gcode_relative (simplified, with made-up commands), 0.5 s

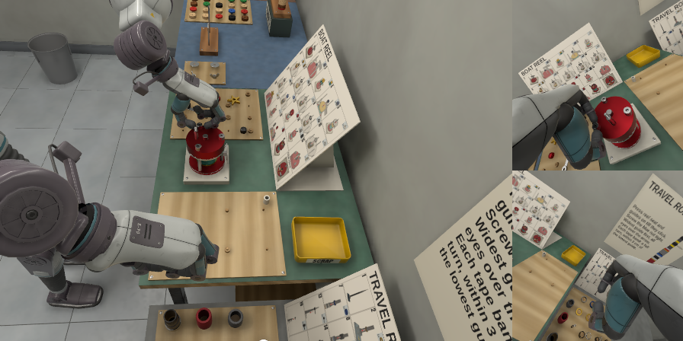R 572 -404 229, 1 0 -100, 100 -1 1, 10, tips 24 37 133, 26 79 135, 9 55 92. L 589 36 107, -1 -1 -100, -100 -6 1, 8, tips 24 -38 133, 26 -78 135, 9 -54 93. Base. Camera 643 -603 728, 11 62 -78, 99 -7 8

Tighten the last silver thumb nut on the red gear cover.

T1 G91 G1 X0.0 Y0.0 Z0.0 A0.0 B0.0 C0.0 S10.3
T2 G91 G1 X-4.1 Y-0.4 Z0.0 A0.3 B-0.3 C43.3 S4.2
T2 M100 (thumb) -0.1 -4.0 0.0
T2 M100 (index) 0.2 2.7 -0.1
